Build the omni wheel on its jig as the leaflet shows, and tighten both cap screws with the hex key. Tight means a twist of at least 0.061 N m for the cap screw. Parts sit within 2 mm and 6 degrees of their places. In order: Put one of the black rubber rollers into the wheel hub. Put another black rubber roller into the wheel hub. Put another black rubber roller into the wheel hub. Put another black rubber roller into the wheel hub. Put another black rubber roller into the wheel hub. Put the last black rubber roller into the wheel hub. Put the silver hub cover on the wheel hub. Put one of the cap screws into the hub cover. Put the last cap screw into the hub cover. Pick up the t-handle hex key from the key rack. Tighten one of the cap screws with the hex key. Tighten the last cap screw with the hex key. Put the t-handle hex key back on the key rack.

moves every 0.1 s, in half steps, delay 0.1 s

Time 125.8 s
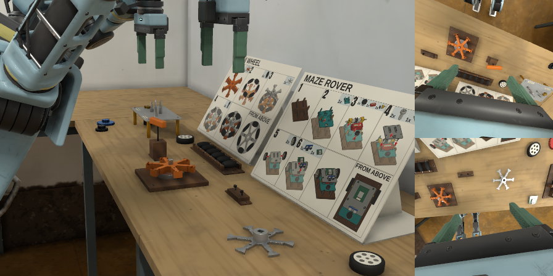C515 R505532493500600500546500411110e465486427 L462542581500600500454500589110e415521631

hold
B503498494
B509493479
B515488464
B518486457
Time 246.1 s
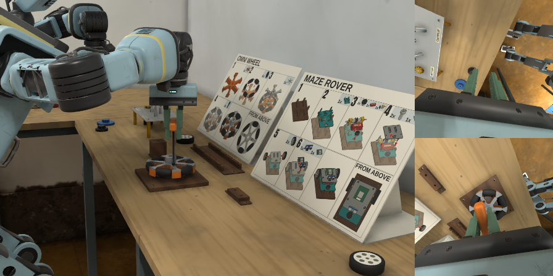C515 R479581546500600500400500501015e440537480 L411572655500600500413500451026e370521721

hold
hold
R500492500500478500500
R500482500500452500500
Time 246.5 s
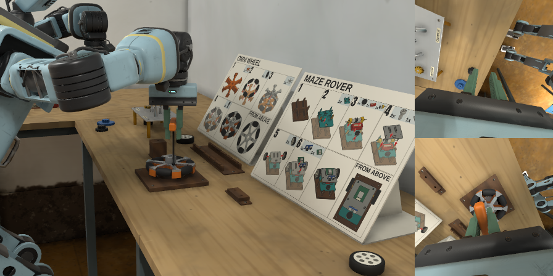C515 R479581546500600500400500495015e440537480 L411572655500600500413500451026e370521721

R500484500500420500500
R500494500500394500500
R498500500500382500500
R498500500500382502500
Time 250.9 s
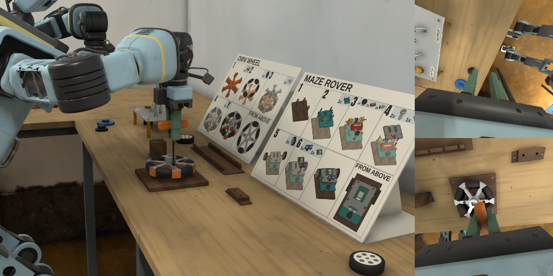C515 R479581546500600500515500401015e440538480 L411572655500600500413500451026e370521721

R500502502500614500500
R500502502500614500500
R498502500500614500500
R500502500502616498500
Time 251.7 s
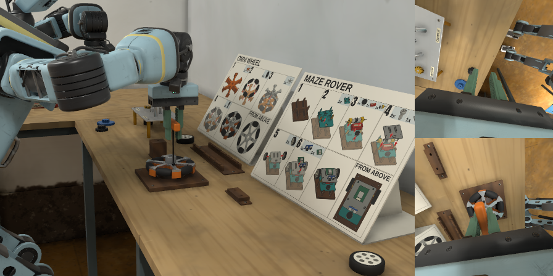C515 R479581546500600500401500486015e440537480 L411572655500600500413500451026e370521721

R500502500500532500500
hold
hold
R500492500500478500500
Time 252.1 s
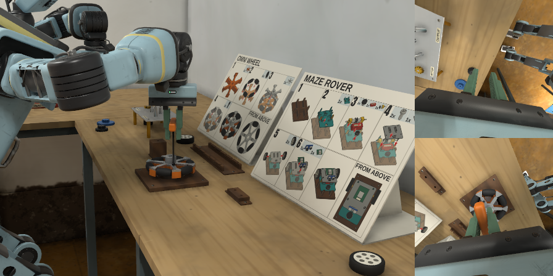C515 R479581546500600500400500501015e440537480 L411572655500600500413500451026e370521721

R500484500500452500500e502500500
R500484500500420502500e504500503
R500494500500394502500
R500498500500382500500
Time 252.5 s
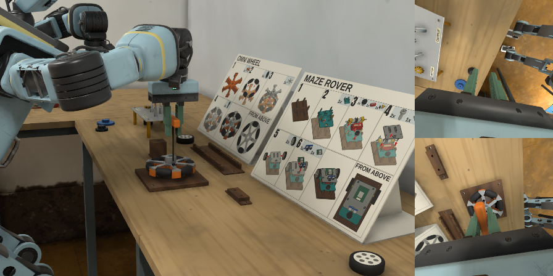C515 R479579546500600500414500448015e440537480 L411572655500600500413500451026e370521721

R500500500500380500500
R500500500500380500500
R500500500500382500500
R500500500500382500500
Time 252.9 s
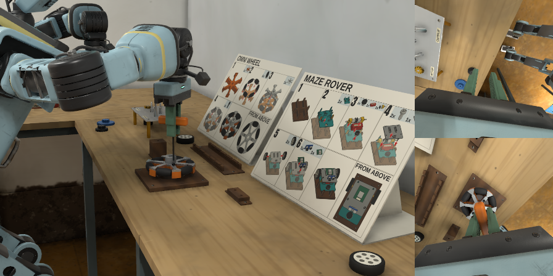C515 R479579546500600500486500401015e440537480 L411572655500600500413500451026e370521721

R500500498500380500500
R500500498500380500500
R500500500498380500500
R500500500498380500500
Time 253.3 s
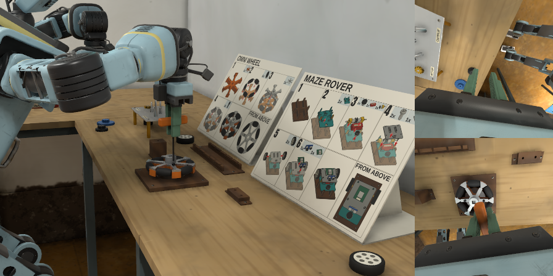C515 R479579546500600500576499435015e440537480 L411572655500600500413500451026e370521721

R500500500500380500500
R500500500500380502500
R500500500500380500500
R500500500500380500500
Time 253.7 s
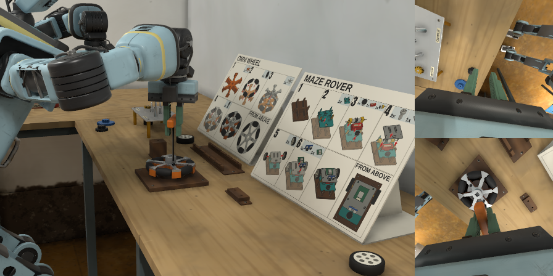C515 R479579546500600500598500518015e440537480 L411572655500600500413500451026e370521721

R500500500500382500500
R500498500500380500500
R500500500500380500500
R500500500500380500500
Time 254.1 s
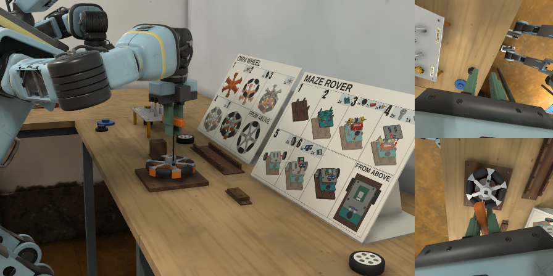C515 R479579546500600500558500582015e440537480 L411572655500600500413500451026e370521721

R500500502500380500500e502506498
R500500502500380500500
R500502500500380500500
R500500500500380500500
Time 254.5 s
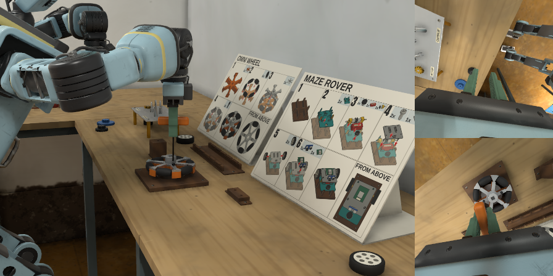C515 R479579546500600500473500596015e440537480 L411572655500600500413500451026e370521721

R500502500500392500500
R500510500500448500500
R500516500500512500500
R500514500500566500500
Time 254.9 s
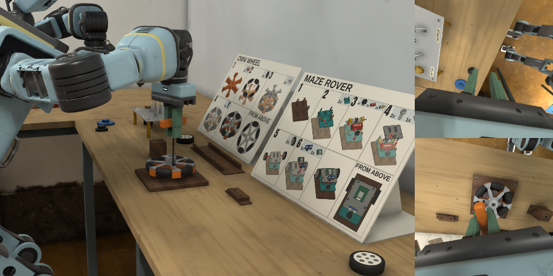C515 R479581546500600500438500578015e440538480 L411572655500600500413500451026e370521721

R500506500500598500500
R500502500500612500500
R500504500500616500500
R500504500500616500500
